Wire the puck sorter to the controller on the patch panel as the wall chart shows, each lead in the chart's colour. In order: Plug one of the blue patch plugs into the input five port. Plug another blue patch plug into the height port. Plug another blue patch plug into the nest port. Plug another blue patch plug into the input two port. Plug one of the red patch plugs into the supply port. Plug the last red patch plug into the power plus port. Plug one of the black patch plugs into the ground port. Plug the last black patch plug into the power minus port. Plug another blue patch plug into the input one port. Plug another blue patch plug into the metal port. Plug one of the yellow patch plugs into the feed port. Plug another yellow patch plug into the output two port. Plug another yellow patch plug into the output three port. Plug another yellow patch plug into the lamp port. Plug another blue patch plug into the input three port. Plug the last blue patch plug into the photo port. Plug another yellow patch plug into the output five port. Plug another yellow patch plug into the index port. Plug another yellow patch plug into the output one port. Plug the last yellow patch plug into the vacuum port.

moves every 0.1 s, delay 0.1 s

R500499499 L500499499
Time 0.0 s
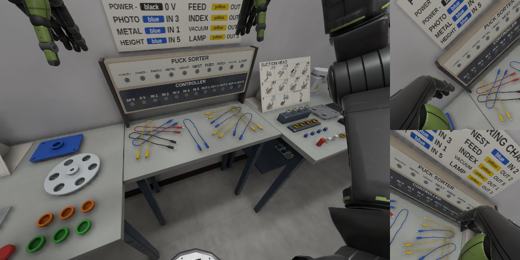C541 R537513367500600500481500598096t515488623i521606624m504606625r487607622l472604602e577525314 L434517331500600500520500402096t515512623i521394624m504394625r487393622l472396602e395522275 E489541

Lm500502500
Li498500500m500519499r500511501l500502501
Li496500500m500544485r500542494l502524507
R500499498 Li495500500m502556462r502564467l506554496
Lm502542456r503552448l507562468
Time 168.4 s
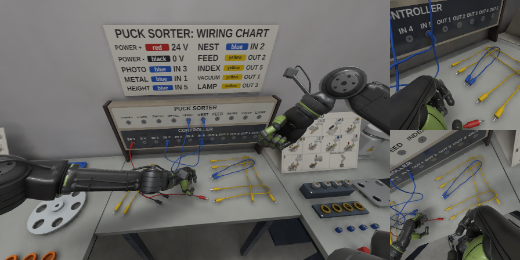C536 R546569329418549470531582548014t517527606i517567608m507543574r490540566l479540559e624555278 L500637331551585488478499402014t517473606i517432608m506457575r490460566l479461560e407562286 E483536

L504515497501501500500
L501506498
hold
hold
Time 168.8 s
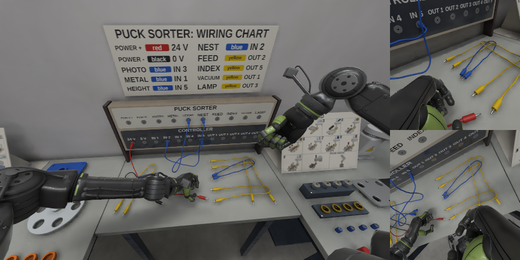C536 R546569329418549470531582548014t517527606i517567608m507543574r490540566l479540559e624555278 L501641331551585488477500403014t517473606i517432608m506457575r490460566l479461560e408567286 E483536

hold
L503502498
L507507496500501499500
L511513495
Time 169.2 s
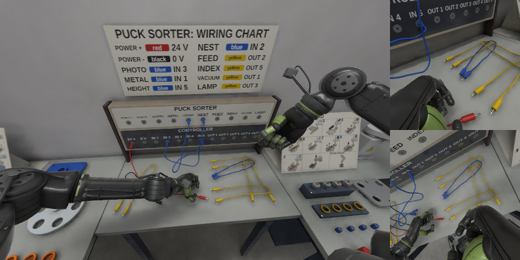C536 R546569329418549470531582548014t517527606i517567608m507543574r490540566l479540559e624555278 L503643330551585488477500403014t517473606i517432608m506457575r490460566l479461560e408569286 E483536

L512517495500501500500
L509517496
L505514497
L501510498
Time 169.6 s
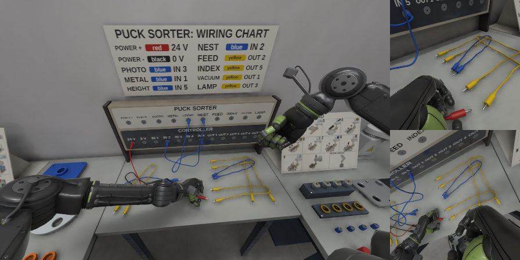C536 R546569329418549470531582548014t517527606i517567608m507543574r490540566l479540559e624555278 L507650329551585487476500403014t517473606i517432608m506457575r490460566l479461560e412576286 E483536

L500506498
hold
hold
hold
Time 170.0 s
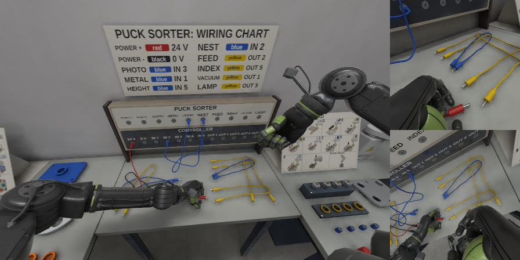C536 R546569329418549470531582548014t517527606i517567608m507543574r490540566l479540559e624555278 L507652329551585487476500403014t517473606i517433608m506457575r490460566l479461560e412578286 E483536

Lt500495500i500505500
hold
hold
Li501505500
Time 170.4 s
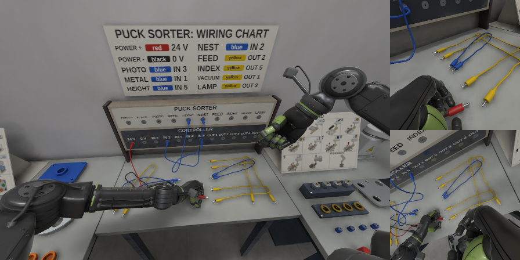C536 R546569329418549470531582548014t517527606i517567608m507543574r490540566l479540559e624555278 L507652329551585487476500403007t517469606i518437608m506457575r490460566l479461560e412578286 E483536

Li501505500
Lt500503500i500505500
Lt500504500i500505500
L499497499i500505500
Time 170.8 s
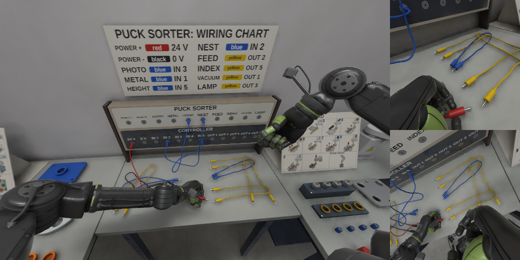C536 R546569329418549470531582548014t517527606i517567608m507543574r490540566l479540559e624555278 L507652329551585487476500403006t517470606i518442608m506457575r490460566l479461560e412578286 E483536

L499494498i501505500e501493502
L499491499i501505499
L499488499i501505499
L499484499i500505499
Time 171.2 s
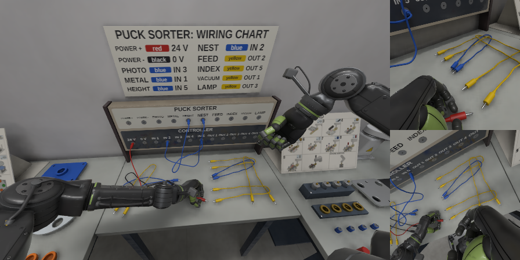C536 R546569329418549470531582548014t517527606i517567608m507543574r490540566l479540559e624555278 L507649329551585487476500403004t517472606i519449607m506457575r490460566l479461560e412575286 E483536

L499484499i500504499
L499491499t501496499m500500499r500500499l500500499
Lt502489496i502507495m500500497r500500497l500500497
Lt500496501i499498501m499500500r500500499l501500500
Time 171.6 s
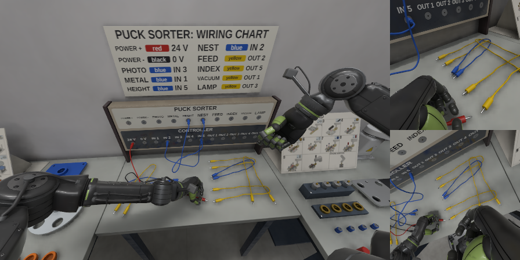C536 R546569329418549470531582548014t517527606i517567608m507543574r490540566l479540559e624555278 L506645329551585487476500403000t518468605i520453606m506457573r490460565l478461559e411572287 E483536

Lt499496501m500500501r500500501
L496497500t499502502i498486503
L491493501
L487491502t500507500i498486500
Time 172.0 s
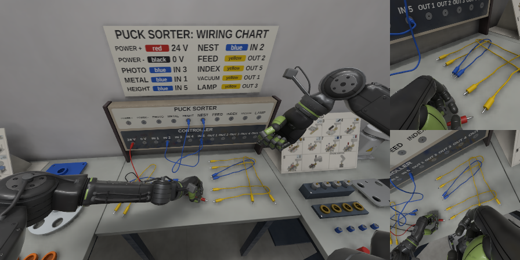C536 R546569329418549470531582548014t517527606i517567608m507543574r490540566l479540559e624555278 L504644330551585487476500403003t517467606i518441608m506457574r490460566l479461560e410570286 E483536

L486491503t500507501i499490500
L489493502
L494496500t500502500
L498498499
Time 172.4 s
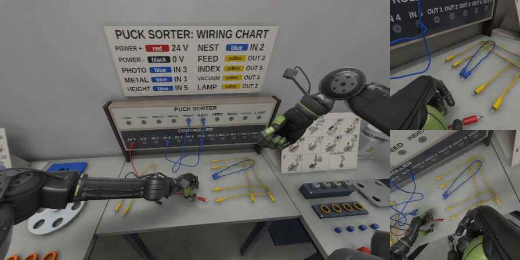C536 R546569329418549470531582548014t517527606i517567608m507543574r490540566l479540559e624555278 L501642331551585487476500403013t517473607i517433608m506457574r490460566l479461560e407567285 E483536

hold
hold
L503503497500501500500
L506507495500502500500
L510512494500504500500
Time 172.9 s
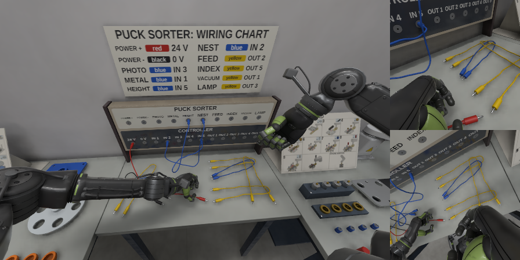C536 R546569329418549470531582548014t517527606i517567608m507543574r490540566l479540559e624555278 L501643330551585486475500403013t517473607i517433608m506457574r490460566l479461560e408568286 E483536

L512515493501504500500
L510516494500503500500
L506514496e509510502
L502510498e506507501
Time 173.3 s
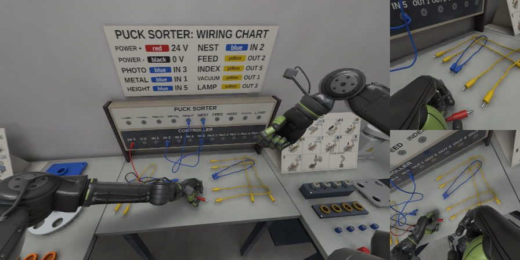C536 R546569329418549470531582548014t517527606i517567608m507543574r490540566l479540559e624555278 L506650328550585484470499405013t517473607i517433608m506457574r490460566l479461560e412573287 E483536

L501506498e503506500
Le501502500
hold
hold
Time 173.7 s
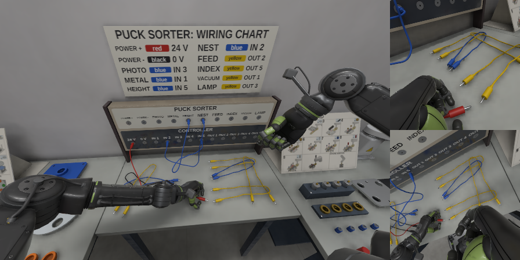C536 R546569329418549470531582548014t517527606i517567608m507543574r490540566l479540559e624555278 L506652328550585484470500405013t517473607i517433608m506457574r490460566l479461560e413575287 E483536

Lt500495500i500505500
hold
Li500506500
Li501506500
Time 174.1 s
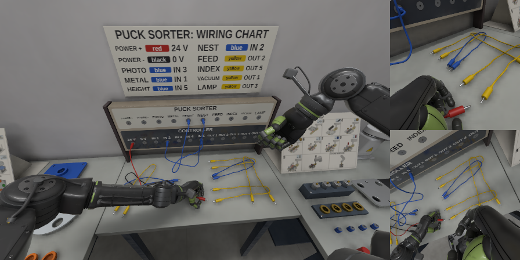C536 R546569329418549470531582548014t517527606i517567608m507543574r490540566l479540559e624555278 L506652328550585484470500405007t517469607i518437608m506457574r490460566l479461560e413575287 E483536

Lt500499500i501506500
Lt500499500i501506500
Lt500497500i500506500
Lt500499499i500501499
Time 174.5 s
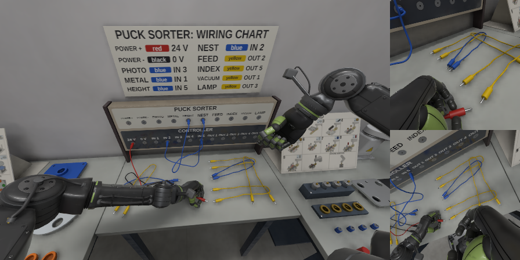C536 R546569329418549470531582548014t517527606i517567608m507543574r490540566l479540559e624555278 L506652328550585484470500405003t517467607i519443609m506457574r490460566l479461560e413575287 E483536

Lt501493497i501507496m500500499r500500498l500500499
L499500499t502486493i503514491m500500497r500500497l500500497
Lt502482489i504518488
Lm500500497r500500497l501500497
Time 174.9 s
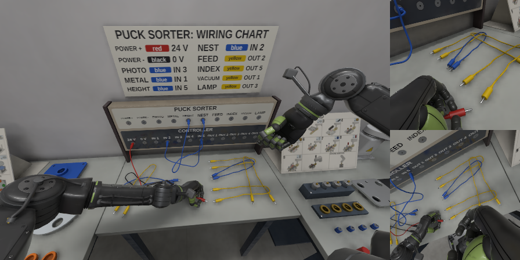C536 R546569329418549470531582548014t517527606i517567608m507543574r490540566l479540559e624555278 L506652328550585484470500405000t518466607i519445608m507457572r490460564l479461558e413575287 E483536

Lt502482489m500500497r500500497l501500497
L499498498t501486492i503514491m500500497
L499496498t501491495i502510494m500500497r500500497l500500498
L499493498t501492496i502509495m500500497r500500497l500500498
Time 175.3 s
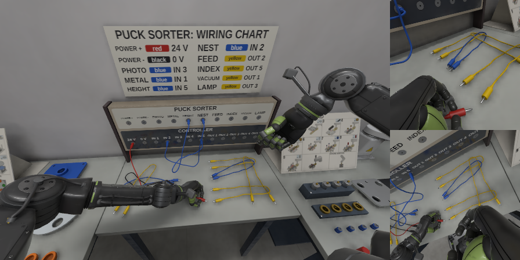C536 R546569329418549470531582548014t517527606i517567608m507543574r490540566l479540559e624555278 L506652328550585484470499405000t518466606i519444608m507457569r491460561l479461555e412574287 E483536

L500491499m500500497l500500498
L500486499m500500497r500499497l500499498
L500482499
L499487499m500499498l500499499
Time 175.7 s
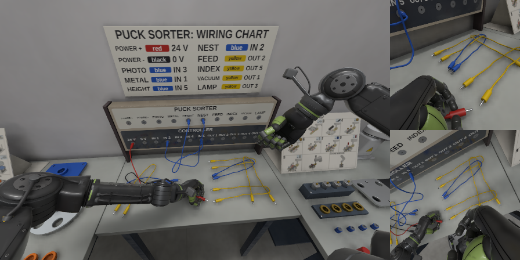C536 R546569329418549470531582548014t517527606i517567608m507543574r490540566l479540559e624555278 L506646328550585484470500405000t518466607i520444609m507456565r491459557l479460552e412570287 E483536

Lm500499498r499499499l500499499
hold
hold
L499492498r500498499l500499499
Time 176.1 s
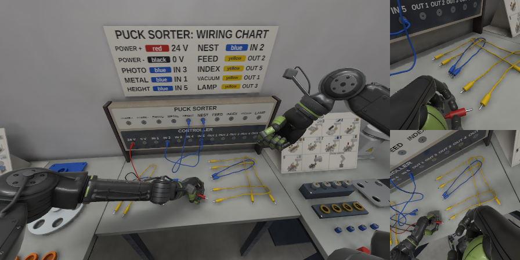C536 R546569329418549470531582548014t517527606i517567608m507543574r490540566l479540559e624555278 L506646328550585484470500405001t518466607i520444609m507455563r490458556l478459551e411569287 E483536

L498483495500498500500
L495470487498492501500e490484497
L492460477495485501500e484480494
L487453466492479501500t501490495i501510494e481480491
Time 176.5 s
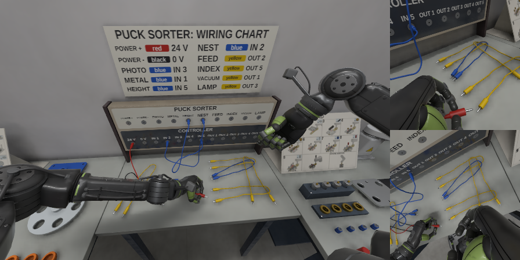C536 R546569329418549470531582548014t517527606i517567608m507543574r490540566l479540559e624555277 L504634323551585487481496402001t518466607i520445609m507455563r490457556l478458550e407563285 E483536

L483452460491475501500t501489494i501512493e482479491
Re500500500 L475452463490473500500t502487493i502513492e483475490
L467457469490472499500t502485492i502515490e482473487
L457462479490472498500t502483491i502516489e474475479
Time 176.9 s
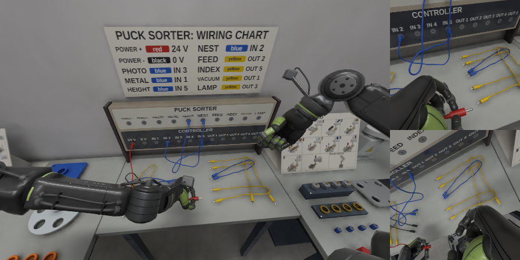C536 R546570329418549470531582548014t517527606i517567608m507543574r490540566l479540559e624555278 L494615309555583496520483404001t518466607i519445609m507456563r490457556l478458550e398554280 E483536

L447467487490472497500t502482489i504518488m500499500e466478469
L440471491490472496500e462482460
L437472492490471495500e461484453
L437473492491471494500e463487447
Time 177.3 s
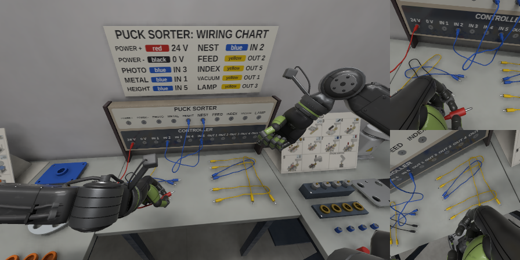C536 R546569329418549470531582548014t517527606i517567608m507543574r490540566l479540559e624555278 L471602305559580509555468423001t518466607i519445609m507455563r490457556l478458550e383546264 E483536

L439473493492472493500e468490444
L441474495493472492500e473494444
L443475500494472492500
L452480514495475492500
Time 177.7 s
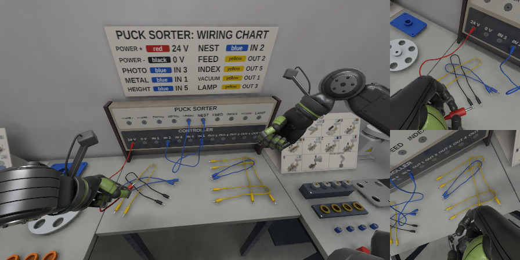C536 R546569330418549470531582548014t517527606i517567608m507543574r490540566l479540559e624555278 L446591304561575526576454455001t518466607i519445609m507455563r490457556l478458550e371544241 E483536

L463486530496478493500
L474492547497480494500t502484490i504516488
L483496559498482494500t501486492i503514490m500500499e513494532
L486498565499483494500t502485491i504515489
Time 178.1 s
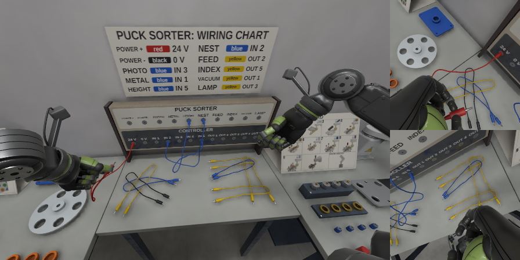C536 R546569330418549470531582548014t517527606i517567608m507543574r490540566l479540559e625555278 L434587323558571540581444481001t518466607i519445609m507455563r490457556l478458550e373543245 E483536

L486499565500483495500t502483490i504517488
L485499562500484495500t502482489i504518487
L485500559501485495500m500500501e523501537
L488501553501488496500e523501533
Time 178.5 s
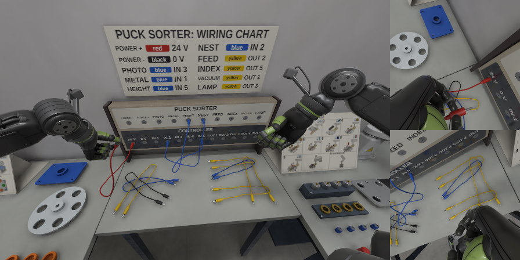C536 R546569329418549470531582548014t517527606i517567608m507543574r490540566l479540559e624555277 L427587351553567552578438500001t518466607i519445609m507455562r490457556l478458550e381543261 E483536

L492502546501491497500e523503530
L496502539
L499503532501498500500
L500502523
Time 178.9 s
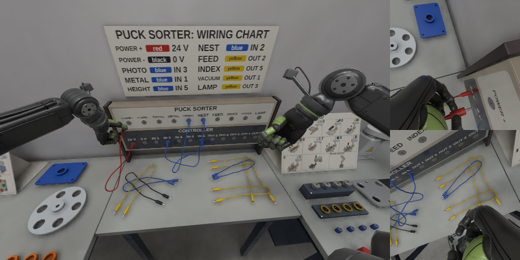C536 R546569329418549470531582548014t517527606i517567608m507543574r490540566l479540559e624555277 L425588368550565556576435507001t518466607i519445609m507455563r490457556l478458550e391545272 E483536

L500501514
Lt502484491i504516488
L499499500t501488494i503512492m500500499
Lt501492496i502509494
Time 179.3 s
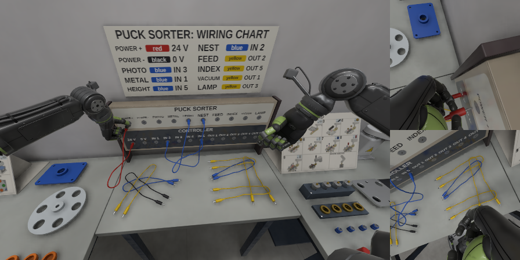C536 R546569329418549470531582548014t517527606i517567608m507543574r490540566l479540559e624555277 L425589372550565557576436506001t518466607i518445609m507455563r490457556l478458550e393545275 E483536

hold
L500499499
L500498501
L500497502
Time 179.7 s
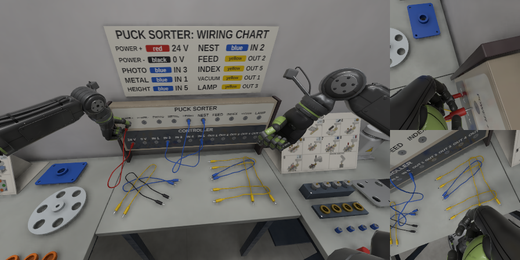C536 R546569329418549470531582548014t517527606i517567608m507543574r490540566l479540559e624555277 L425589373550565557576436506001t518466607i519445609m507455562r490457556l478458550e394545275 E483536

L500498503
L499498503
L498498503
L497497503
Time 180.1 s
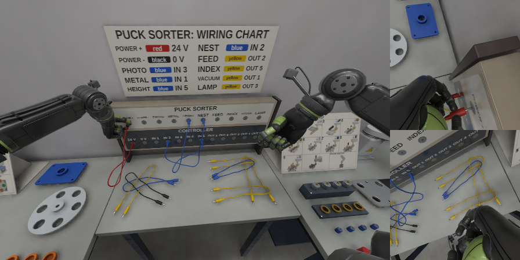C536 R546569329418549470531582548014t517527606i517567608m507543574r490540566l479540559e624555277 L425589375550565557576436506001t518466607i519445609m507455562r490457556l478458550e395545277 E483536

L497496504t501490495i502511493m500500501
L498497504t501488493i502513491
L499497502t502486492i503514490
Lt502484491i503516489
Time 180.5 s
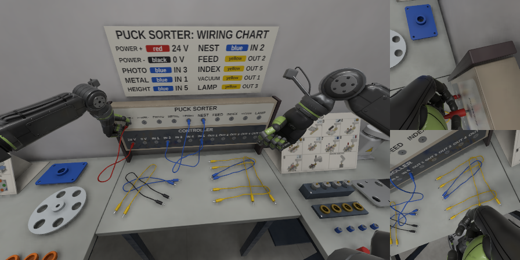C536 R546569329418549470531582548014t517527606i517567608m507543574r490540566l479540559e624555278 L424588376550565557576436507001t518466607i520445609m507455563r490457556l478458550e396546278 E483536

Lt502482490i503518488
Lt503481489i504519487
hold
hold
